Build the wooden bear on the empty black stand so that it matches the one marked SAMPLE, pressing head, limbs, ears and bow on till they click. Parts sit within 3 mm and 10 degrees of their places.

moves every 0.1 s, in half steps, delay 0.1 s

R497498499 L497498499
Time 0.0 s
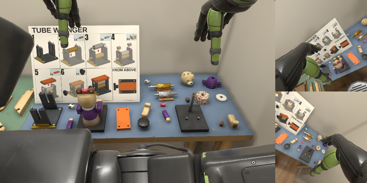C538 R539549359500600500495500600096t515488623i521606624m504606625r487607622l472604602e575541282 L460543366500600500505500400096t515512623i521394624m504394625r487393622l472396602e387515338

hold
Ri501500500r500489501l500498501
R498498501i502500500m501500500r500458494l502476507
Rm502500500r502436467l506446496
Rm502500500r503448447l507438468
Ri501500500r502476454l504461454
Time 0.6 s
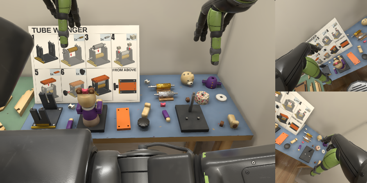C538 R540549359500600500495500600096t515488623i523605624m505606625r488565615l474579609e575541282 L460543366500600500505500400096t515512623i521394624m504394625r487393622l472396602e387515338

Rr501496475l502487462
Rr500500493l500501484
Rm500499500l501500495
R499506507t500501500r500500498
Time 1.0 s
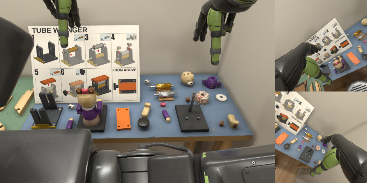C538 R540549359500600500495500600096t515488623i524605624m506606625r490540568l478539562e575541282 L460543366500600500505500400096t515512623i521394624m504394625r487393622l472396602e387515338

R504516516i500499501l501500498
R512532530t500504501i500497501m500498500l500500498 L498500501
R517546543t500502501m500497500l500500499
R523556549
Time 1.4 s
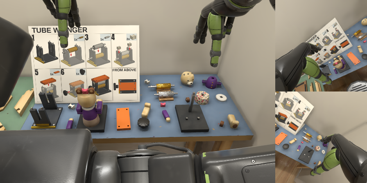C538 R541553363500600500495500600096t515489623i524604625m506605625r490540566l479539560e576543284 L460543366500600500505500400096t515512623i521394624m504394625r487393622l472396602e387515338

R526558552t500502500i500502499
R526558552t500505501i500502499m500499500
R526560552t500511502i500499500m500496500r500501498l500500498
R526560552t500504501i500503499m500498500r500501500l501500500
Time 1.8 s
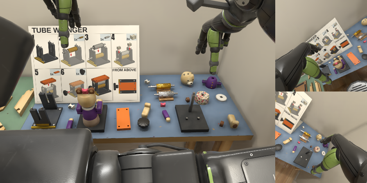C538 R547566374499600500495500600093t515493624i523599626m506603625r490540566l479539560e579550289 L461543366500600500505500400096t515512623i521394624m504394625r487393622l472396602e387515338

R526560552t500511502i501500500m500494501r500500499l500500499
R525558553t500497499i501503498m500498500r500500501l500500501
R525556553t500498499m500497500
R524552551i500503498
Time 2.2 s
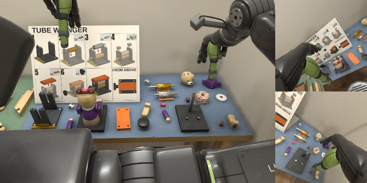C538 R553579385499600499495501600080t515502626i524596627m506598626r490540565l479539559e580553294 L461543366500600500505500400096t515512623i521394624m504394625r487393622l472396602e387515338

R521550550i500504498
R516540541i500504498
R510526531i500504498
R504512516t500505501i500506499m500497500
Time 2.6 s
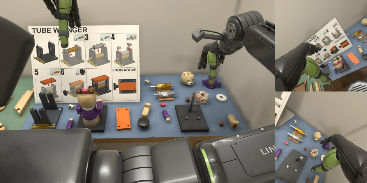C538 R558591396500600499495501600084t515497625i523595627m506597625r490540566l478539559e578550299 L460543366500600500505500400096t515512623i521394624m504394625r487393622l472396602e387515338

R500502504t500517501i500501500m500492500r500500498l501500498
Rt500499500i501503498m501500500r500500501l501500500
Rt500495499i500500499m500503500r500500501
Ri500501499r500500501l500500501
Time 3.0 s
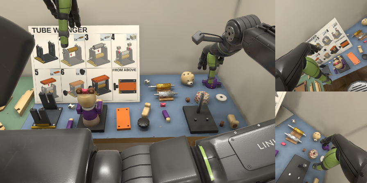C538 R559593398500600500495500600073t515507626i523598627m506592625r490540565l479539558e578549301 L460543366500600500505500400096t515512623i521394624m504394625r487393622l472396602e387515338

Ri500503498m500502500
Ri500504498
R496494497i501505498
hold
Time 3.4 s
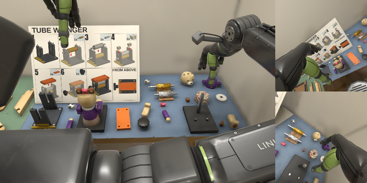C538 R559593398500600500495500600083t515497625i523595627m506597625r490540566l479539559e578549301 L460543366500600500505500400096t515512623i521394624m504394625r487393622l472396602e387515338

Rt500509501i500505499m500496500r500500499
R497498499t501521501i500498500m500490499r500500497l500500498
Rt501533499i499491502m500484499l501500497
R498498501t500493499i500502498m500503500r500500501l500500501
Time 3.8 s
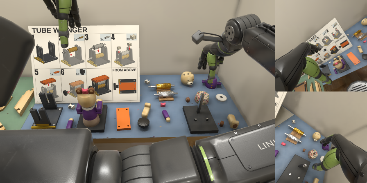C538 R559593398500600500495500600067t515510626i523595627m506590625r490540564l479539558e578549301 L460543366500600500505500400096t515512623i521394624m504394625r487393622l472396602e387515338

R503502510500492500500i501504498l500500502
R511508519500484500500t499481499i501503497m500507500l500500502
R518520529500476500500t500492499m500502500
R518534533500470500500t500500499i500497500m500498500
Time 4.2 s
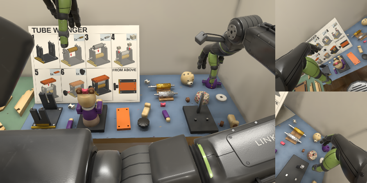C538 R560594401500600500487500599078t515501625i524595626m506593625r490540566l479539560e577549303 L460543366500600500505500400096t515512623i521394624m504394625r487393622l472396602e387515338

R515546531502468499500t500504500i500499500m500497500
R510554526502468499500t500510501i500497501m500494500r500500498l500500498
R506564519502472499500t500506501i500496500m500497500r500500499l500500499
R505570513502476499500t500499500i499500500m500499500r500500501l500500501
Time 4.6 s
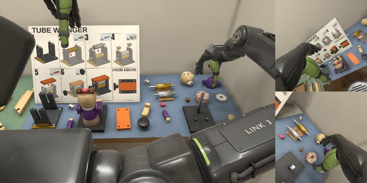C538 R563605408500600499464500593069t515507625i524592626m506589625r490540565l479539559e576551311 L461543366500600500505500400096t515512623i521394624m504394625r487393622l472396602e387515338

R504558507500484500500i500499499m500502500r500500501l500500501
R502538503501490502500r500500501
R500516500m500501500
hold
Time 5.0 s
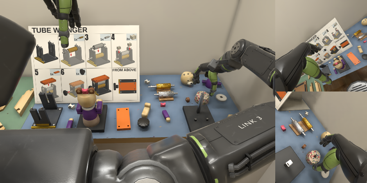C538 R564617410499600499454500589071t515504625i524590625m506590625r490540566l478539559e575555316 L460543366500600500505500400096t515512623i521394624m504394625r487393622l472396602e387515338

R498496497502500499500
hold
hold
R497506499
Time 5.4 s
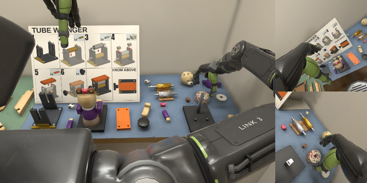C538 R565617410499600500454500589072t515504625i524590625m506590625r490540566l478539559e576555316 L460543366500600500505500400096t515512623i521394624m504394625r487393622l472396602e386515338

R497518499m500499500
R496528497
R498532497
R498528497
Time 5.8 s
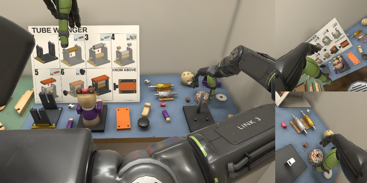C538 R564622410500600500454500589071t515504625i524590625m506590625r490540566l478539559e576556317 L460543366500600500505500400096t515512623i521394624m504394625r487393622l472396602e387515338

R499518498
R499508498
hold
hold
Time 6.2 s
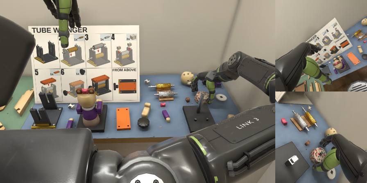C538 R565626410499600500454500589071t515504625i524590625m506590625r490540566l478539559e576558317 L460543366500600500505500400096t515512623i521394624m504394625r487393622l472396602e387515338

Rt500504500i500493501m500495500
hold
Rt500504500i500494500m500495500
Rt500504500i500496500m500495500
Rt500504500i500495500m500495500
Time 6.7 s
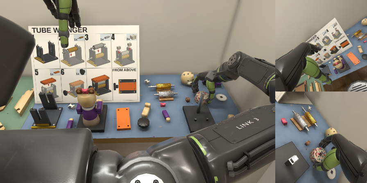C538 R565626410499600500454500589061t515508625i524583625m506584625r490540566l478539559e576558317 L460543366500600500505500400096t515512623i521394624m504394625r487393622l472396602e387515338

Rt500504500i500495500m500495500
Rt500504500i500495500m500495500
Rt500504500i500495500m500495500
Rt500504500i500495500m500495500
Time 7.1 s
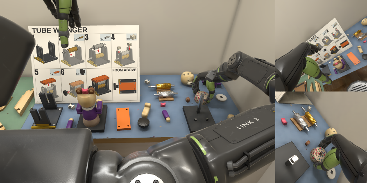C538 R565626410500600500454500589051t515512625i524577626m506578625r490540566l478539559e576558317 L460543366500600500505500400096t515512623i521394624m504394625r487393622l472396602e387515338

Rt500499500i500499500m500498500
Rt500508499i500497499m500497499r500500499
Rt501517498i499493499m500494498r500500497l501500497
Rt501524496i499490498m500491497
Rr500500497
Rt501523496i499488498m500488497r500500497l501501497
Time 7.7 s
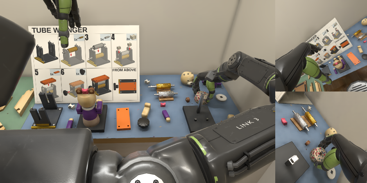C538 R565626410499600500454500589047t515514624i524575625m506576625r490540564l479539557e576558317 L460543366500600500505500400096t515512623i521394624m504394625r487393622l472396602e387515338

hold
Rr500500497
R496496497t502523496r500500497l500500498
R496484497
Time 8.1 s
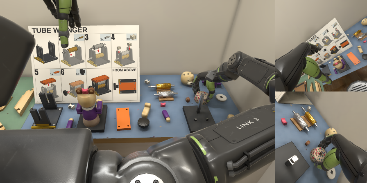C538 R565626410499600500454500589046t515514624i524575625m506575625r490540560l479540554e576558317 L460543366500600500505500400096t515512623i521394624m504394625r487393622l472396602e387515338

R496470497
R496450497r500501498l500501498
R496436497
R498426497499502498500
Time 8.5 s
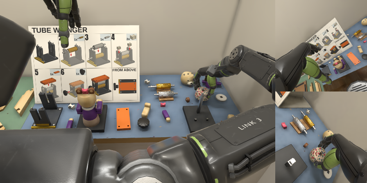C538 R564619409499600500454499589046t515514624i524574625m506575625r490541558l479540552e576556316 L461543366500600500505500400096t515512623i521394624m504394625r487393622l472396602e387515338

R497422495499506498500r499501499l500501499
R493418488500510500500
R490420478500512500500
R486438471500514500500r500502499
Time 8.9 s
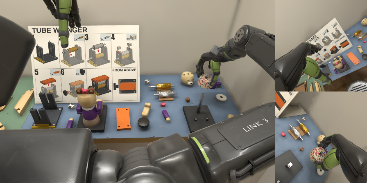C538 R563602408500600500459500591046t515514624i524574625m506575625r490542556l478542551e576552313 L460543366500600500505500400096t515512623i521394624m504394625r487393622l472396602e386515338

R483462466500516500500
R480482456498518501500
R478496448497518499500
R474504441497518499500
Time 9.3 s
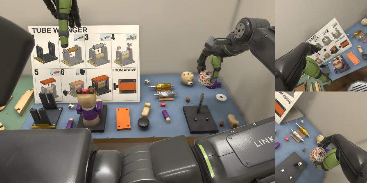C538 R560595400500600500471500596046t515514624i524574625m506575625r490543556l478542551e578553305 L460543366500600500505500400096t515512623i521394624m504394625r487393622l472396602e387515338

R473504439500516500500
R477504451500512500500
R483502466497508499500
R490500483497504499500
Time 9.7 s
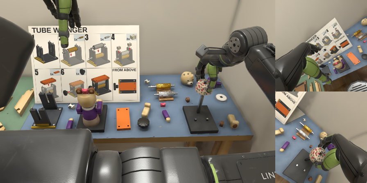C538 R556597389500600501481499598046t515514624i524574625m506575625r490543556l478542551e582573298 L461543366500600500505500400096t515512623i521394624m504394625r487393622l472396602e387515338

hold
hold
hold
R499498498
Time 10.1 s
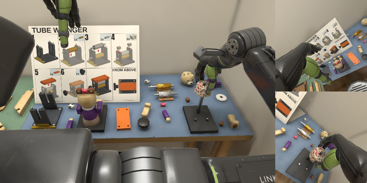C538 R555597387500600500482500598046t515514624i524574625m506575625r490543556l478542551e582577298 L460543366500600500505500400096t515512623i521394624m504394625r487393622l472396602e386515338

R500498500
R503500501
R503502501
R500504500
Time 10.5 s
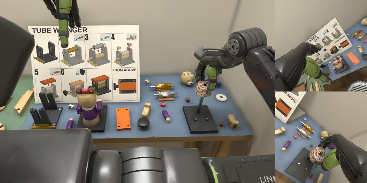C538 R556597387500600499482501598046t515514624i524574625m506575625r490543556l478542551e582577298 L460543366500600500505500400096t515512623i521394624m504394625r487393622l472396602e387515338

R497506499
R497508499
R499508498
R499506498
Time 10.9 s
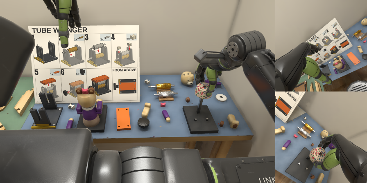C538 R556599388500600499482501598046t515514624i524574625m506575625r490543556l478542551e582579298 L460543366500600500505500400096t515512623i521394624m504394625r487393622l472396602e387515338

R497506499
R497506499t503523496
R497506499
R497506499
